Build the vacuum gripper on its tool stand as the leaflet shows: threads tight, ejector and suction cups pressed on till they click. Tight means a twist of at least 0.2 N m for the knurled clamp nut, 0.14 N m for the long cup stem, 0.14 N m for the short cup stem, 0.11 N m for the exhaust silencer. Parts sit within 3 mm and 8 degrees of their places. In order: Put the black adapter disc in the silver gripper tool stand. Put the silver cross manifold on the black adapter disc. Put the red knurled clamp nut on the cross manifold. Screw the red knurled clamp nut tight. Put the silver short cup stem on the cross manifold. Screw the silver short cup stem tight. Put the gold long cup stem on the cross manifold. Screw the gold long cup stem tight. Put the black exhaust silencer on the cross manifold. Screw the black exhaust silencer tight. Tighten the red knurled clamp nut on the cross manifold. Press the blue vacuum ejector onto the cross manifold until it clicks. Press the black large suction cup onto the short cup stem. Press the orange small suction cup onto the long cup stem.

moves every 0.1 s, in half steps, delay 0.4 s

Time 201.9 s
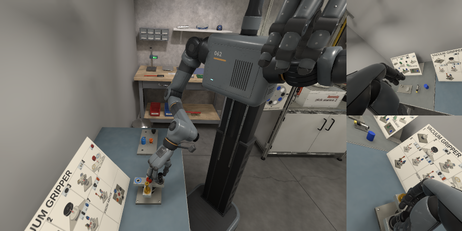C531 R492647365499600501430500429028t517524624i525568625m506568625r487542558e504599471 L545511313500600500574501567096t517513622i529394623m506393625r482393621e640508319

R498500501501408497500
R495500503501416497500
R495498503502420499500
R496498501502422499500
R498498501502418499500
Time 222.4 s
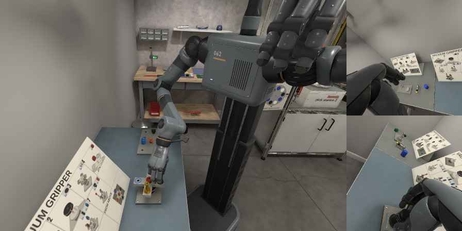C531 R492648366499600500475500403029t517524623i526569625m506569624r487540567e487589476 L545511314500600499574501567096t517513622i529394623m506393625r482393621e640508319

R497498502502428499500
R497498502502430499500
R498498501502428499500
R502498499502414499500
R502498499502398499500t500501500i500499500
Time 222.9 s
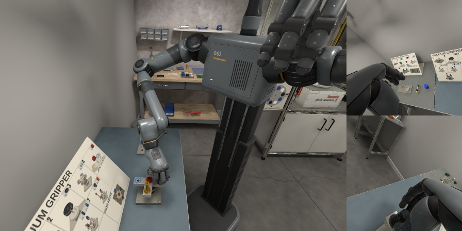C531 R492648365499600499555500416029t517524623i526569625m506569624r487540567e464562464 L545511314500600499574501567096t517513622i529394623m506393625r482393621e640508319

R502496499501388497500t500504500i500496500m500496500
R502498499502384499500i500496500
R502498499503382501500t500504500i500495500e539502393
R502498499503382501500t500503500i500495500m500496500
R502496499503394501500t500503500i500495500
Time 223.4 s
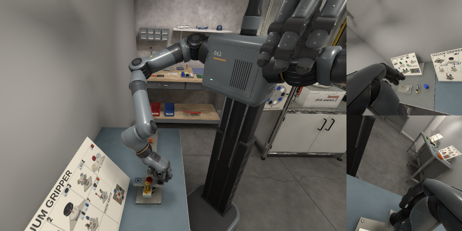C531 R491648366499600498598501481028t517524623i526569625m506569624r487540567e463557446 L545511314500600499574501567096t517513622i529394623m506393625r482393621e640508319

R500498500503412501500t500503500i500501500m500496500e534494439
R500498500503444501500t500499500m500496500
R498500501501478502500t500502500i500497499m500499500
R498500501t500507498i499493499m500498499r500500498
Rt500509498r500500497
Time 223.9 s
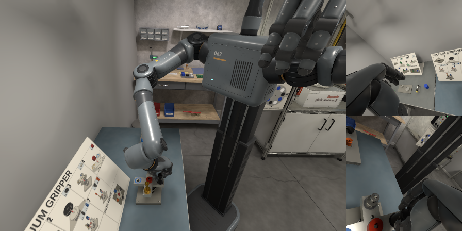C531 R492648365501600499568500574018t517529623i525563625m506563624r487540567e472559423 L545512313500600499574501567096t517513622i529394623m506393625r482393621e640508319

Rt501509497m500497498
R500500500500520500500t501511497i500494498m500496498r500500497
R501500502500544500500t501511497i499493498m500494498r500500497
R501500502500566500500
R501500502500580500500r500500497e471502550
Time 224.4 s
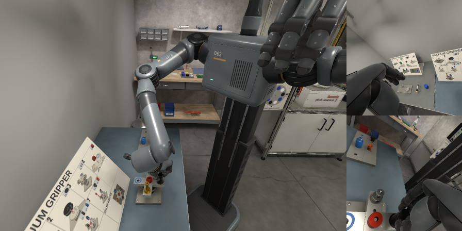C531 R492648365500600499554500584016t517530623i525562625m506562624r487540565e475558419 L545511313500600499574501567096t517513622i529394623m506393625r482393621e640508319

R501500502499588498500
R500500500499588498500t504513497i499493498r500500497
R502500499499588498500t506515496i499492498m500493497r500501497e470496575
R500500500500492500500t507516496
hold
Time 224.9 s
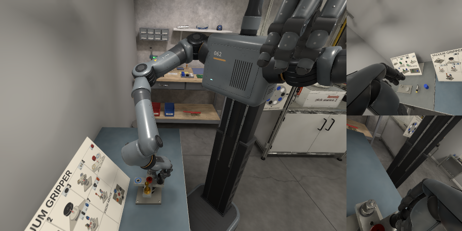C531 R492648365499600500589501545015t515530623i525562625m506562624r487540560e470559426 L545511313500600499574501567096t517513622i529394623m506393625r482393621e640508319

Ri499491497m500492497r500501499
Rt502516495m500494497
hold
Rt501518494i499490496m500493497r500501500
R502500499500510500500t502524491i499487495m500490495
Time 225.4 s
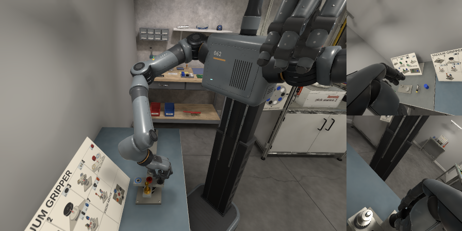C531 R492648365500600500597500525014t518531623i525562625m506561624r487541557e467559433 L545511313500600499574501567096t517513622i529394623m506393625r482393621e640508319

R503500498500522500500t502525491i499486495
R503498498497528499500
R503498498497530499500
R503498498500530500500
R502498496500530500500
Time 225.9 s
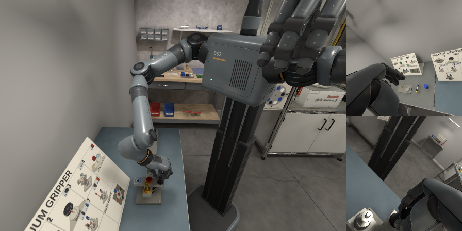C531 R492648365500600500598500520014t517531623i525562625m506561624r486543557e467559433 L545511313500600499574501567096t517513622i529394623m506393625r482393621e640508319

R502498496499520498500t507525491i499488496m500488495
hold
Rt509525491
R503498493500502500500
hold
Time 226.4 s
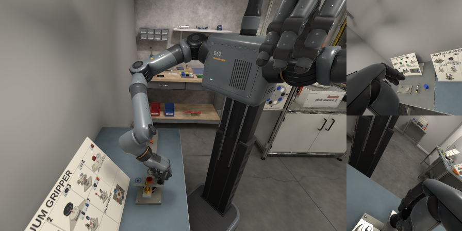C531 R492648366500600500600500493014t513531623i525560624m506562624r486543557e465559441 L545511314500600499574501567096t517513622i529394623m506393625r482393621e640508319

Rt510525491
hold
R502500496498496501500
R502500499498490501500
R503498501500486500500
